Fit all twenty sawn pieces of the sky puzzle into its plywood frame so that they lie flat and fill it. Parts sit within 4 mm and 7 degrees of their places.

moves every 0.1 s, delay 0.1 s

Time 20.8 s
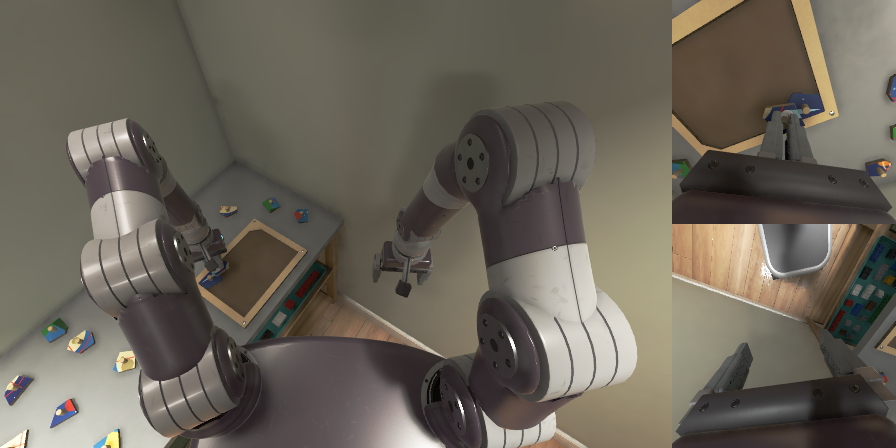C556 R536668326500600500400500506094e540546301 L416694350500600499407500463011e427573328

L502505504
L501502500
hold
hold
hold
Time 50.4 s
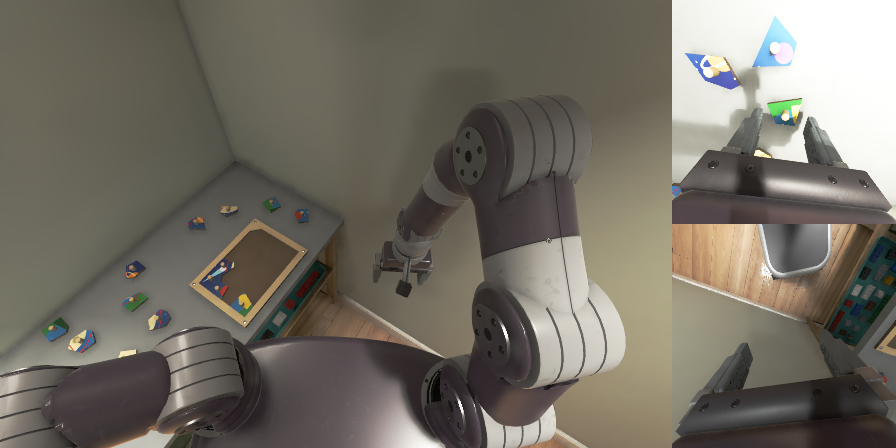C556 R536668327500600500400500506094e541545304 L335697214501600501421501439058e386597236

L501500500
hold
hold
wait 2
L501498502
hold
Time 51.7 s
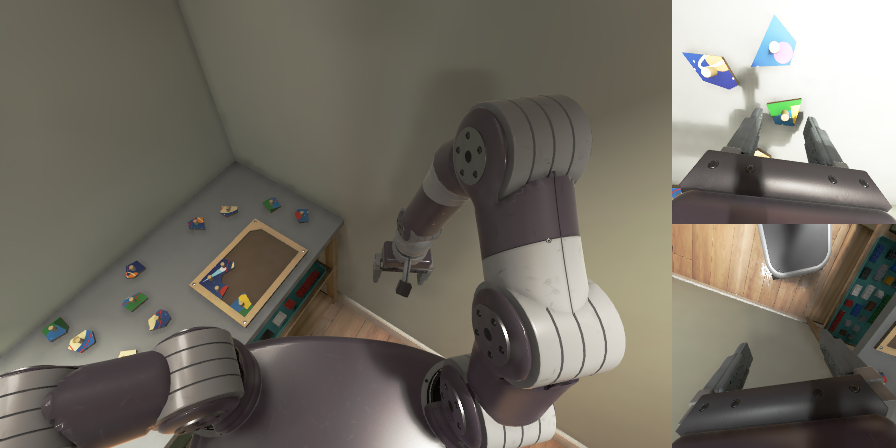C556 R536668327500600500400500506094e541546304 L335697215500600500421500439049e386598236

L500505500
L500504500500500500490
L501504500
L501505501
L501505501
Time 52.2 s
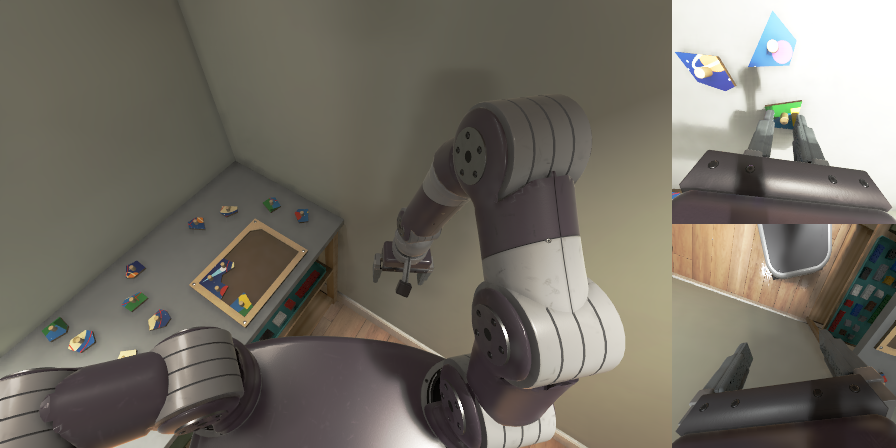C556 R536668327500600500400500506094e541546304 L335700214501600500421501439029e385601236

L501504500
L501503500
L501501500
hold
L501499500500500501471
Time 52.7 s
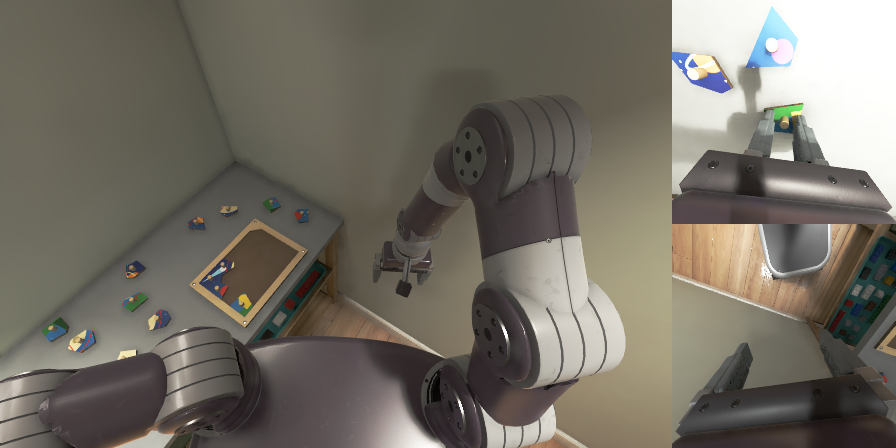C556 R536668327500600500400500506094e541546304 L335702215501600500421501439029e385603236

hold
hold
hold
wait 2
L501496501
L502491503
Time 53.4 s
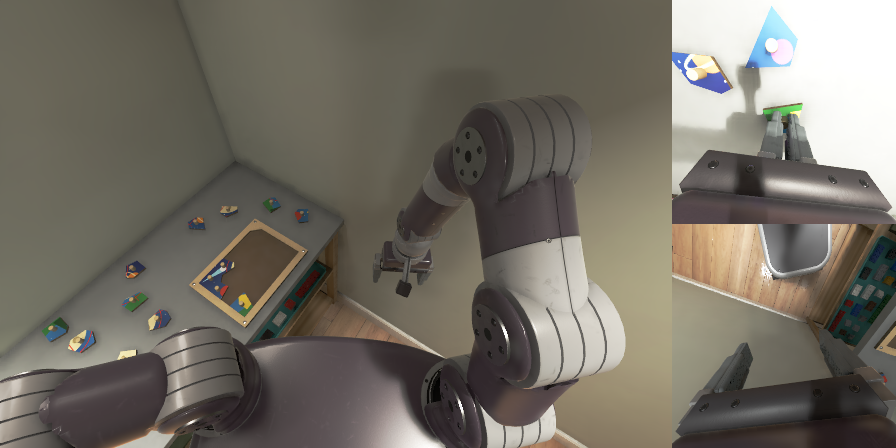C556 R536668327500600500400500506094e541546304 L335702215500600500421500439011e385602236

L506483509
L511476517
L520478530
L528483541
L534488549
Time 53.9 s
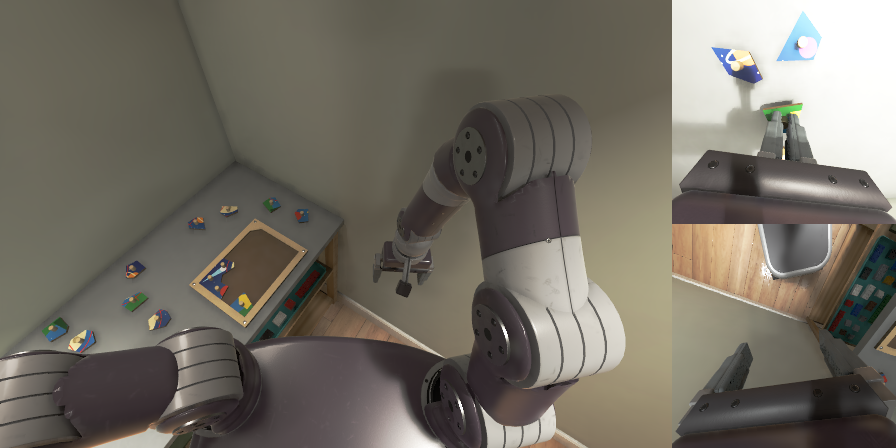C556 R536668327500600500400500506094e541546304 L341693224499600500421499439011e388590240

L538493553
L540495554
L542495554
L543494554
L543494553
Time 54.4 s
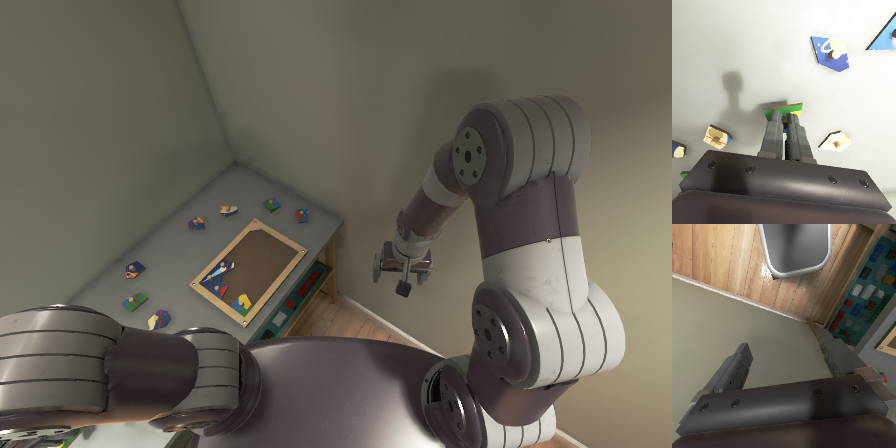C556 R536668327500600500400500506094e541546304 L363690255499600500421499439011e397571259

L545495552e520485532
L546496551501501499500e522488532
L546498550e522491532
L548499550
L549502548
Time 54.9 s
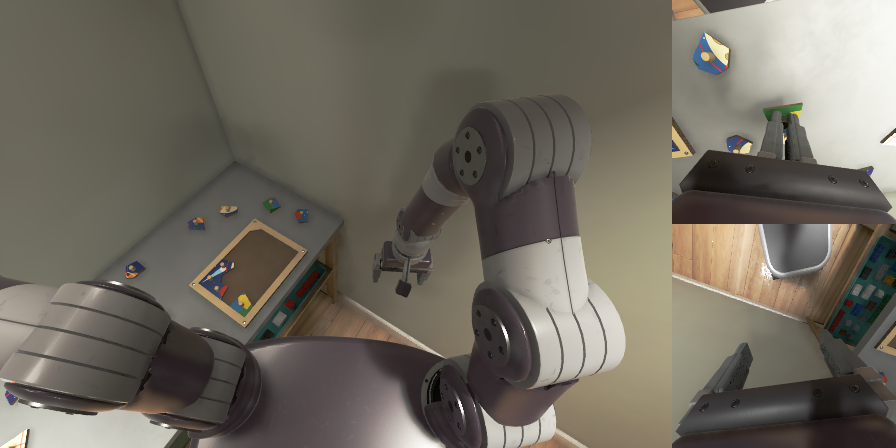C556 R536668327500600500400500506094e540545304 L387688282499600499421499439011e409565277

L549503547
L549504547
L549505546
L551505545
L552504544
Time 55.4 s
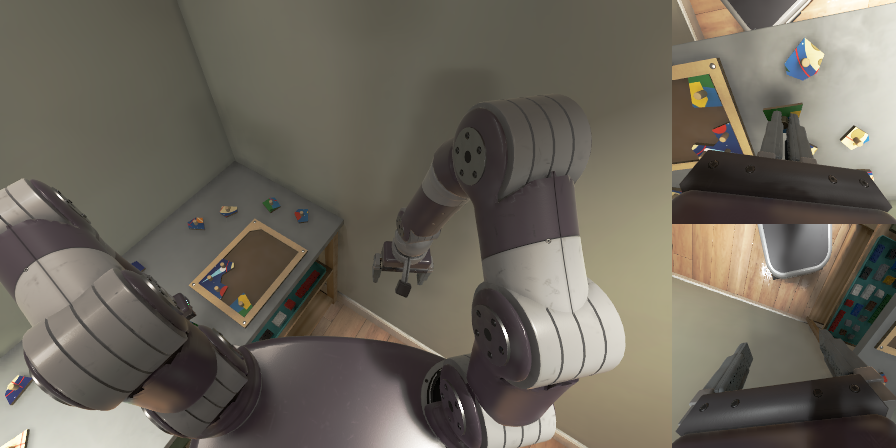C556 R536668327500600500400500506094e540545303 L411691305499600500420499440011e419565294

L551503543
L549502541
L543501537500501500500
L536501531
L526504523
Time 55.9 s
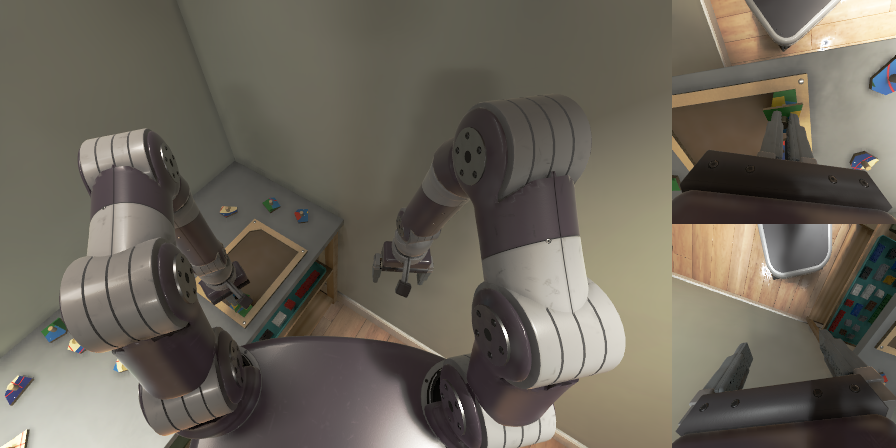C556 R536669326500600500400500506094e540545303 L436693324500600500420500440011e436566317

L517508515
L508507509
L503505504
L501502502501500500500
L501500500
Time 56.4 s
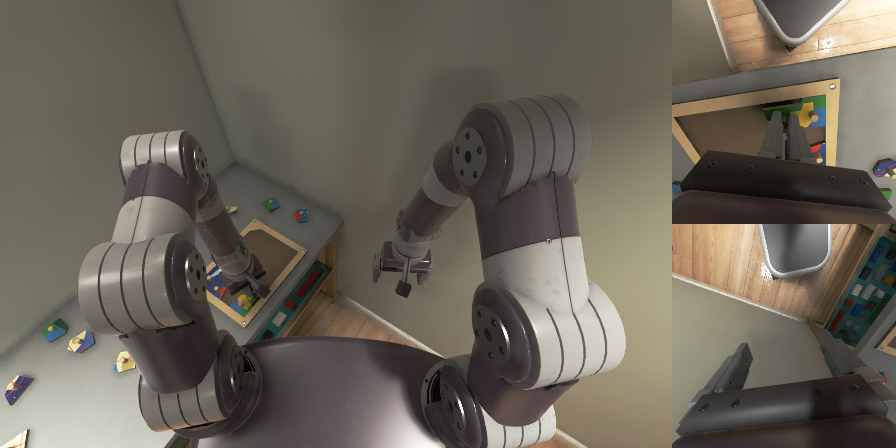C556 R536668326500600500400500506094e540545303 L442697331500600500420500440011e444571321

hold
hold
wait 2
L500499499
L500499498
hold
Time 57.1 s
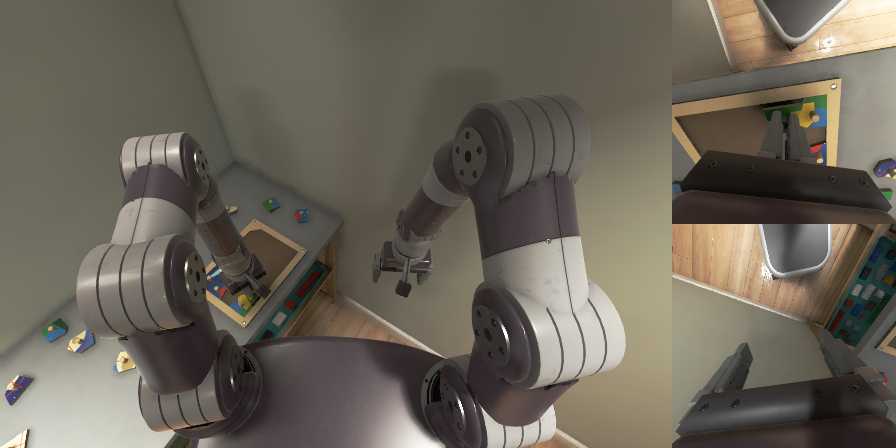C556 R536668326500600500400500506094e540545303 L442697330500600501420500440011e444571321

hold
L500500499
L500501499
L500501499
hold
hold
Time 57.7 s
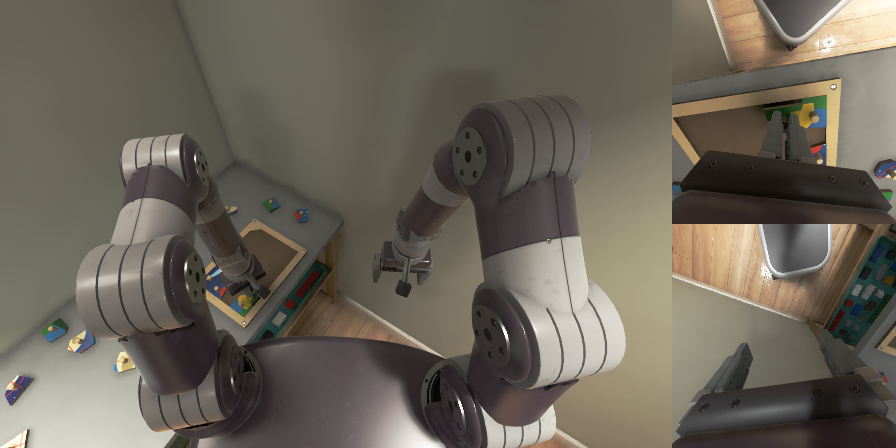C556 R536668326500600500400500506094e540545303 L442698330500600501420500440011e444571321

hold
L501501499
L501502499
L501502500
L500501500
L500501499
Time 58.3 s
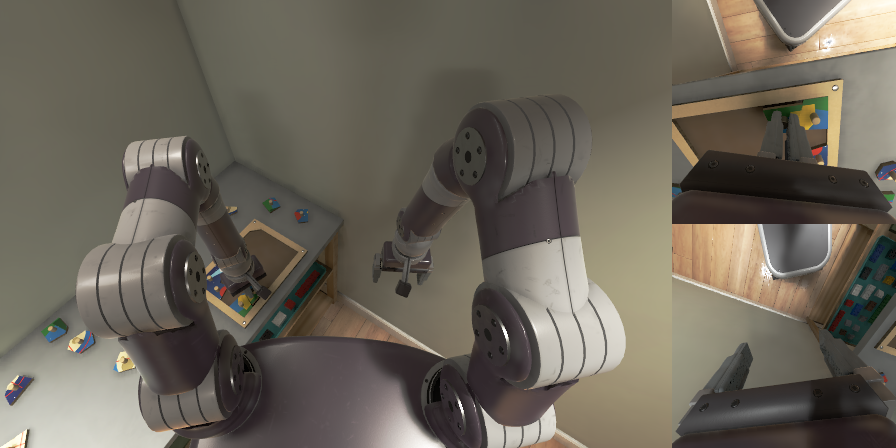C556 R536668326500600500400500506094e540545303 L442699330500600500420500440011e444572321

L500502499
L501502498
L501501498
L500501498
L500502497
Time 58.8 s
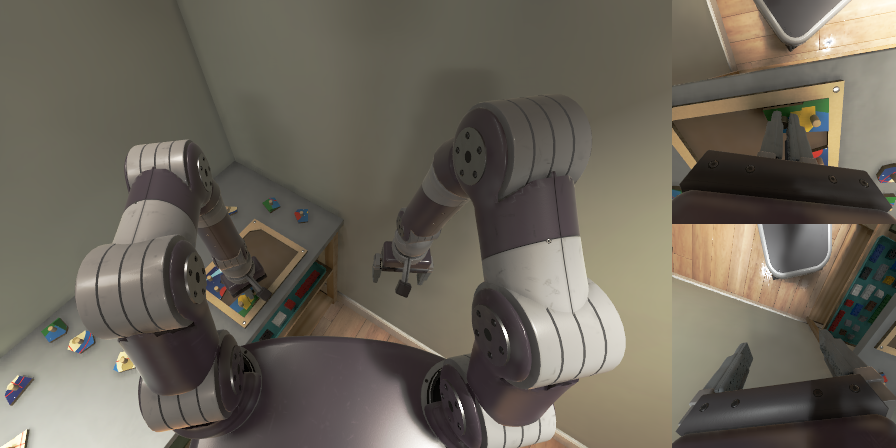C556 R536668326500600500400500506094e540545303 L442700330500600501420500440011e444573321

L500502497
L500502498
L500502499
L501502499
L501502499
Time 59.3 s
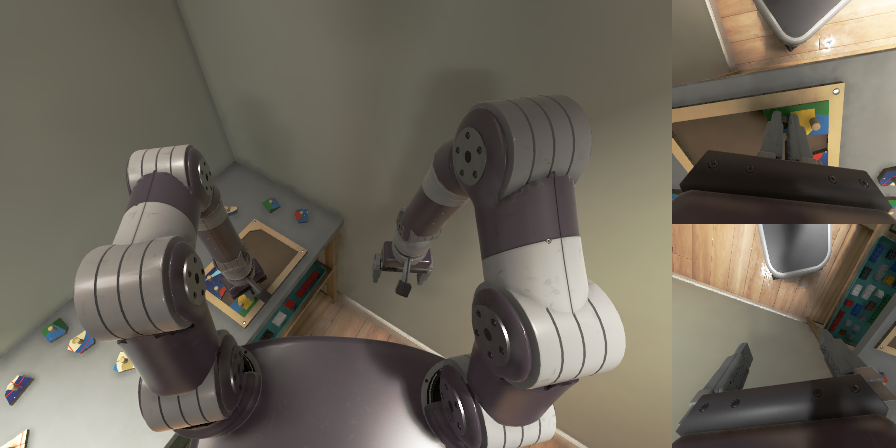C556 R536668327500600500400500506094e540545303 L442701330500600501420500440011e444575320

hold
L500502499
hold
hold
L500499499500500500514
L500499499500500500510
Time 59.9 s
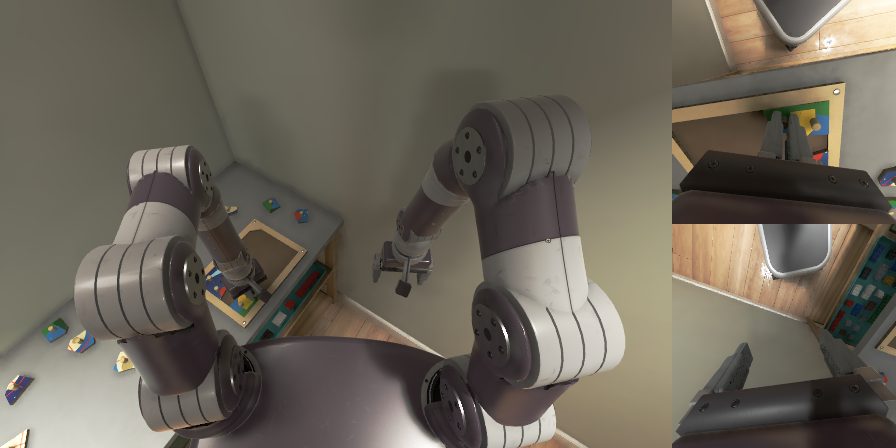C556 R536669327500600500400500506094e540546303 L442701330500600501420500440012e444575320

hold
hold
L501498499
L501496499
L501490501
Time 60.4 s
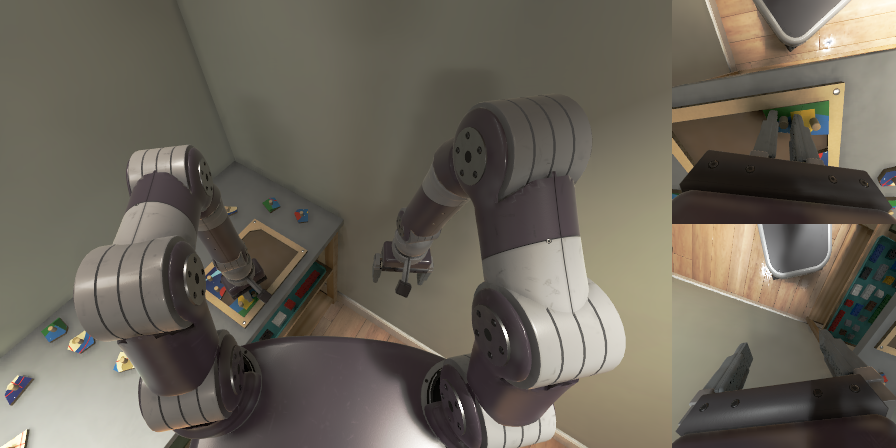C556 R536668327500600500400500506094e540545303 L442701330500600501420500440021e444574320

L502481505
Re500500499 L506480514500500500503e505481514
L511486527
L517492540500500500513
L523493552
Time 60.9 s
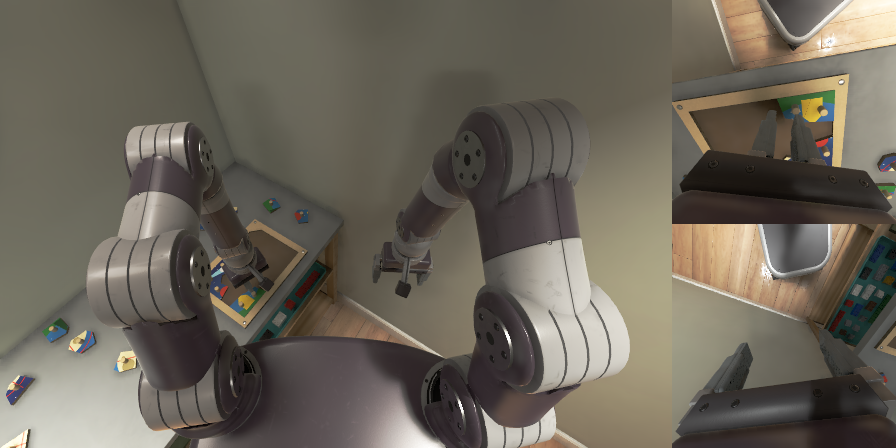C556 R536669327500600500400500506094e540546303 L446694338500600501420501440036e448568327

L526492560500500500512
L527494562
L527498562500499499509
L527502564
L526504562
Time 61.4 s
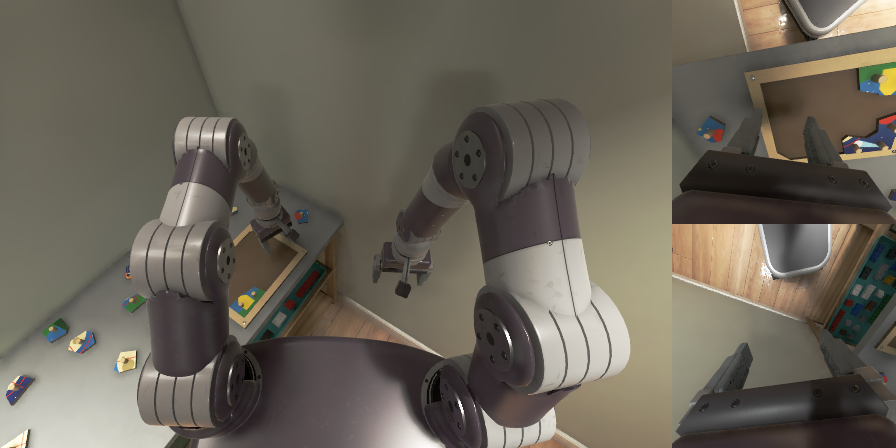C556 R536669326500600500400500506094e540546303 L458692368500600499420499440058e457574334

L524505557
L520506548
L515508536
L510508524
L506507513
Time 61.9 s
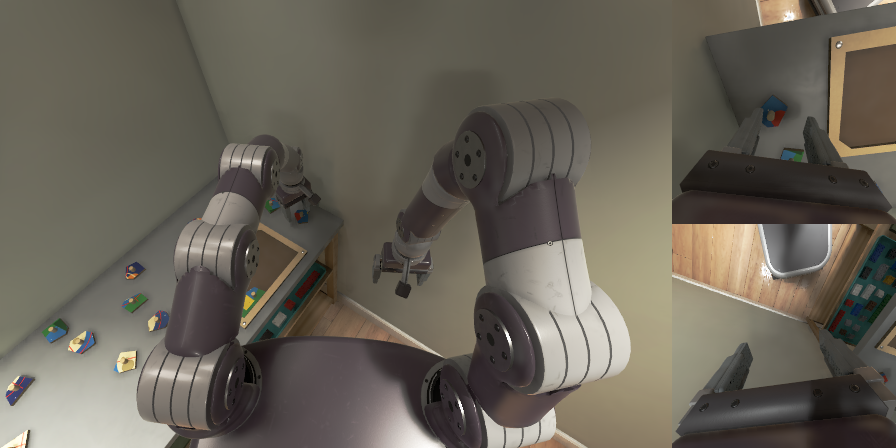C556 R536669326500600500400500506094e540546302 L470696396500600499421499439058e463598342

L503504505
hold
hold
hold
L500501499500499500491
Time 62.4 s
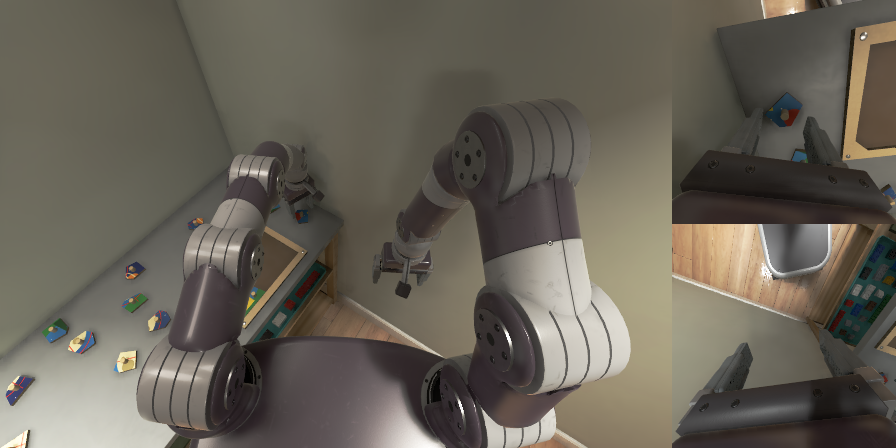C556 R536669326500600500400500506094e540546302 L471698399500600500420500439058e464600343

L500503499
L500504499500500500482
L500504499
L500504499501500500490
L500504499
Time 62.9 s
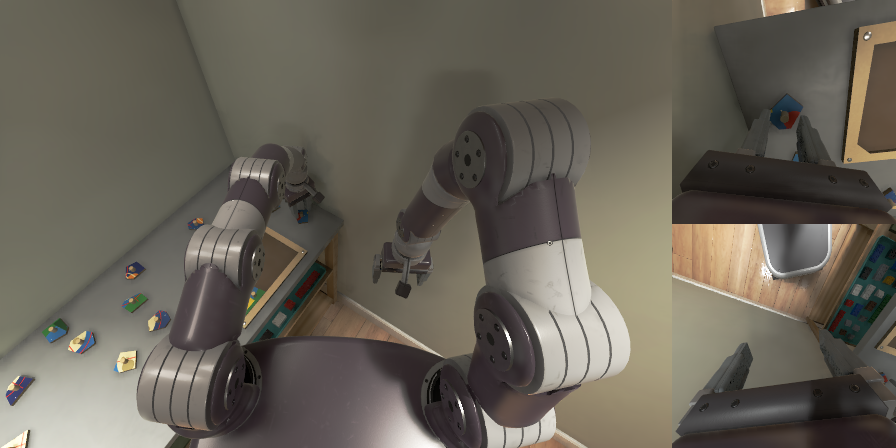C556 R536669326500600500400500506094e540546302 L471700399500600500421500439039e464602343

L500505499500500500500
L500505499
L500505499
L500503500
hold
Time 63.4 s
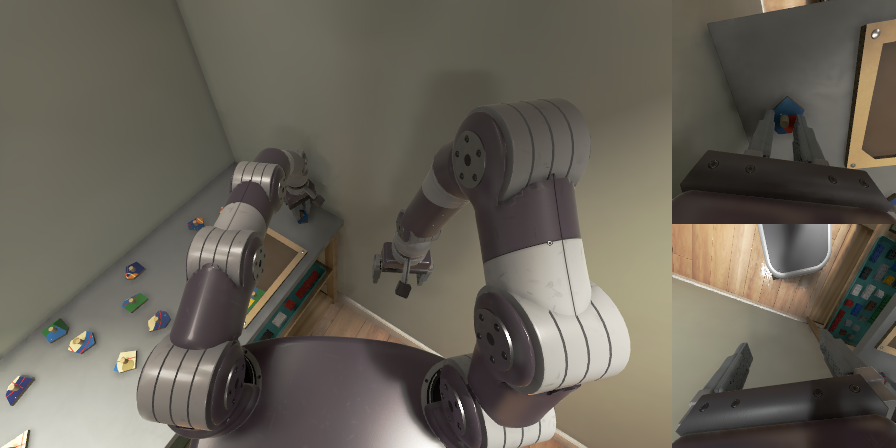C556 R536669326500600500400500506094e540546302 L471703399500600500421500439029e464605343

hold
L500499498500500500471
hold
hold
hold
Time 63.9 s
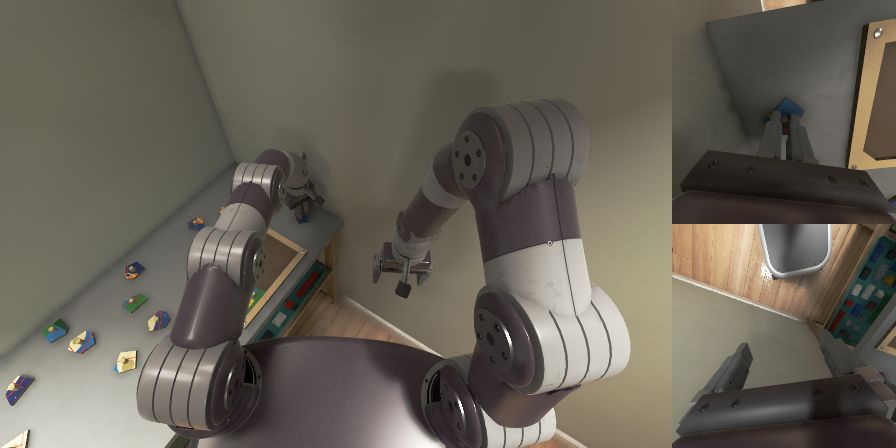C556 R536669326500600500400500506094e540546302 L471703399500600500421500439011e464605343

hold
hold
L500496499
L499491498500501500500
L495483492500503500500
L490477484500505500500
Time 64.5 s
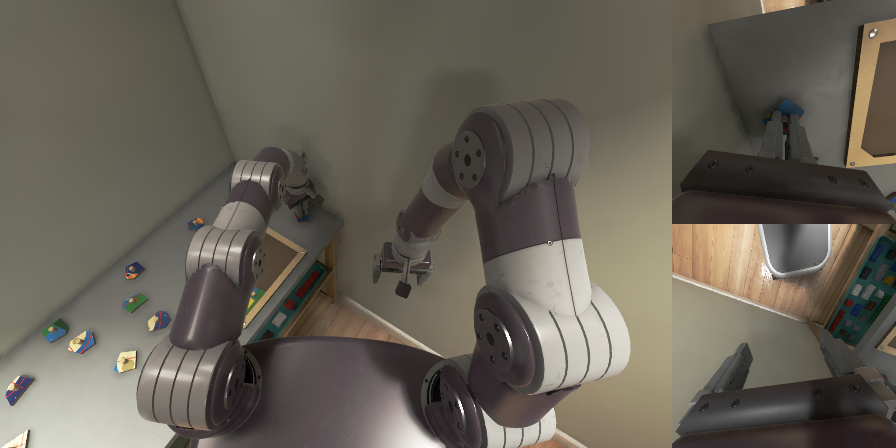C556 R536669326500600500400500506094e540546302 L471701398500600500420500440011e464604343

L483477472500508500500
L476481460499511500500
L469486451499514500500
L466490447499516501500
L464494444499517501500
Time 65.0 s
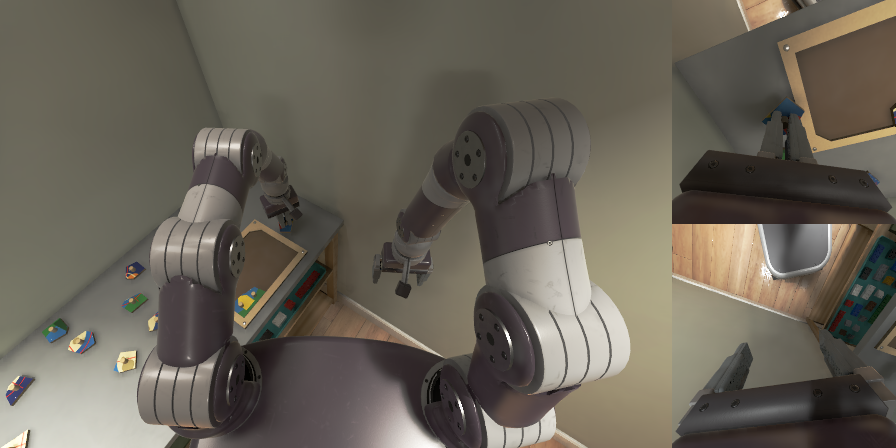C556 R536669326500600500400500506094e540546303 L458692380501600501410501456011e458581337

L465496444499517501500
L465499444498517501500
L465503444498517501500
L466506445499517500500
L468506447499516500500
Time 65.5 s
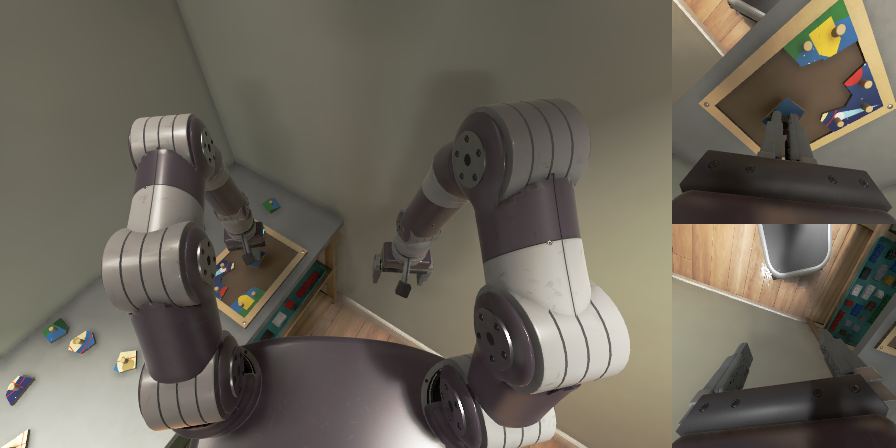C556 R536669326500600500400500506094e540546303 L440691351500600500401500487011e445569328

L472506454499514501500
Re500500499 L477506463499511501500e476501495
L484509473499508501500e481506496
Re500500501 L490511483500505500500
L495508492
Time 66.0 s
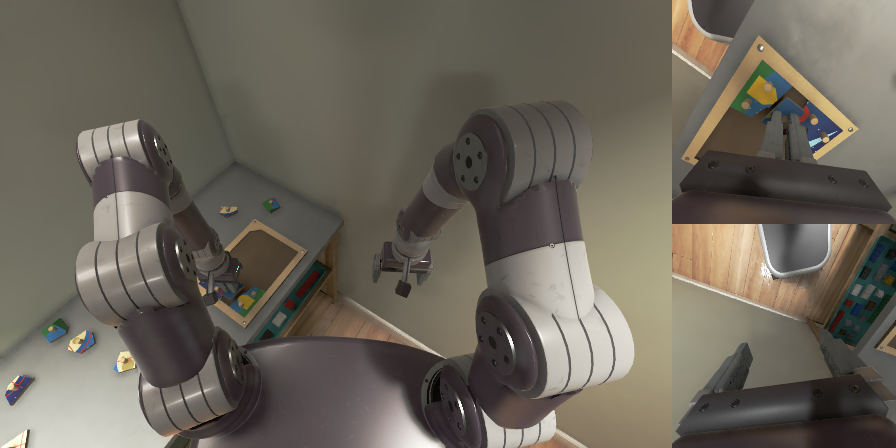C556 R536668327500600500400500506094e540546302 L428695331500600500400500508011e431568324

L498504497500501501500
hold
hold
L500499499
hold
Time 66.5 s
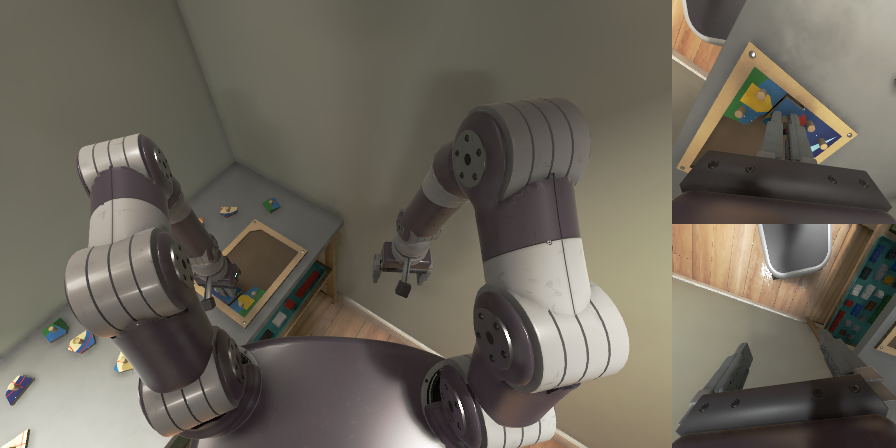C556 R536669327500600500400500506094e540546303 L426698330499600500400499509011e431572321

hold
L501500499
L501501499
hold
hold
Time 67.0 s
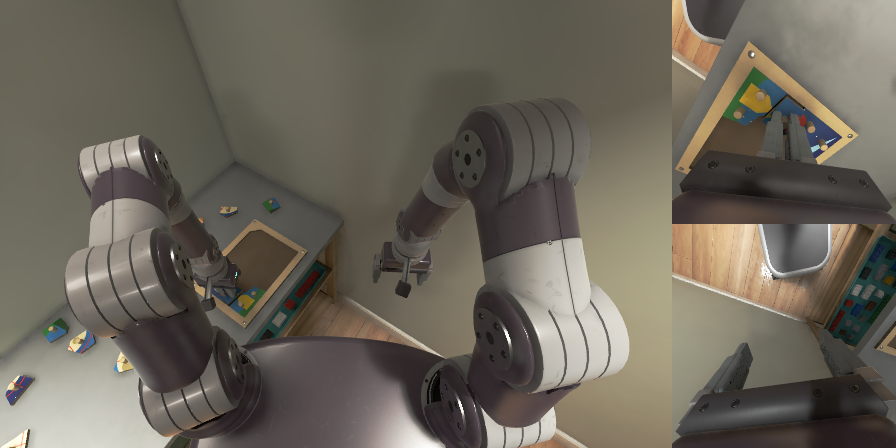C556 R536669327500600500400500506094e540546303 L426699330499600500400499509011e431572320

hold
L500500499
L500501500
L500502500
hold
L501501499
L501502499
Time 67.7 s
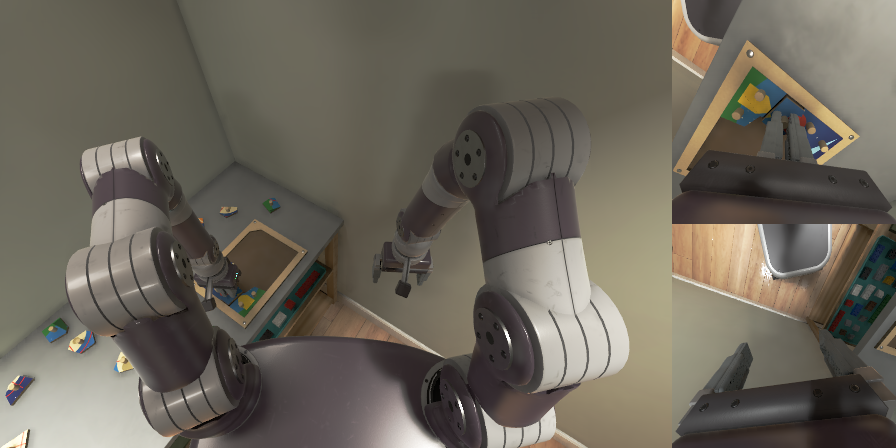C556 R536669326500600500400500506094e540546303 L426700330500600500400500509011e431573321

L500502499
L500502498
hold
L501501498
L501502498
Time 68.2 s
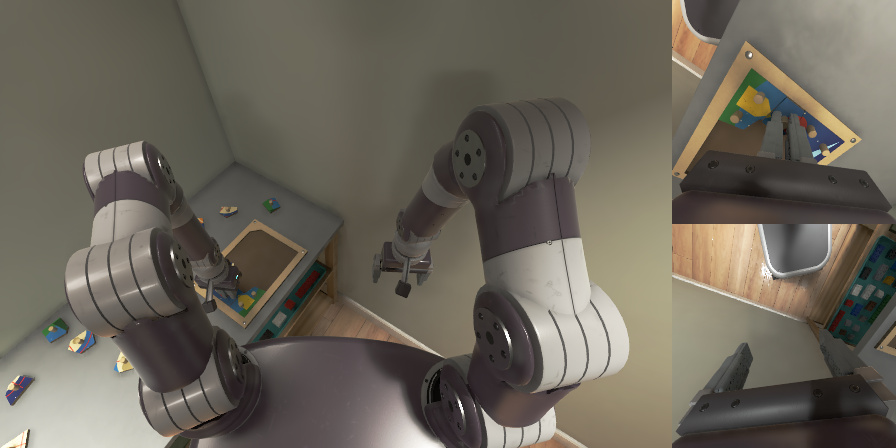C556 R536669326500600500400500506094e540546303 L426701330499600500400500509011e431575320

L500502499
L500502499
hold
L501501499
hold
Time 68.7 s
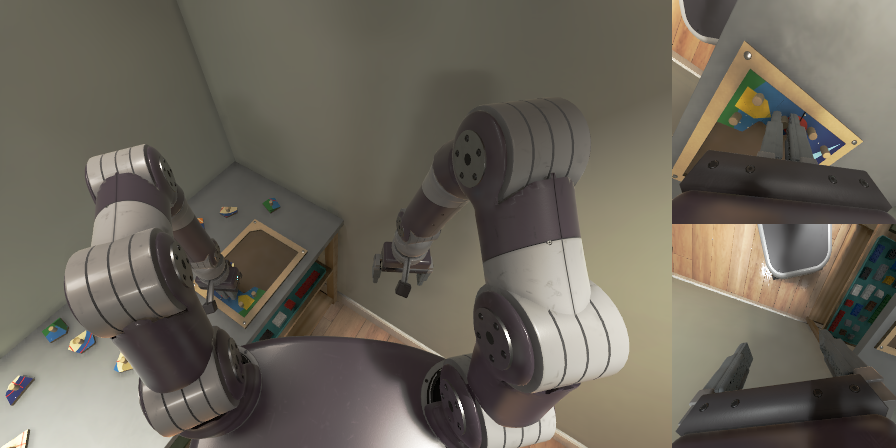C556 R536669327500600500400500506094e540546303 L426702330499600500400499509011e431576320

hold
L500499499500500500514
L500499499500500500510
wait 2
L501498499
L501496499
